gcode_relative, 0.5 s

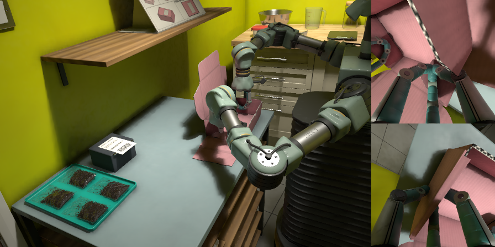R 465 8 837, 0 0 -100, 2 100 0, 3, tips 0 -15 146, 6 4 144, -4 4 145. L 485 210 846, 26 -60 -76, -29 70 -65, 0, tips 0 5 147, 6 -4 146, -5 -4 147. Base. Camera 87 1147 1413, 45 -75 -48, -88 -47 -8

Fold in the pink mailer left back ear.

T1 G91 G1 X0.0 Y0.0 Z0.0 A0.0 B0.0 C0.0 S13.3
T2 G91 G1 X-10.8 Y37.8 Z1.3 A-3.4 B-1.3 C-14.3 S26.2
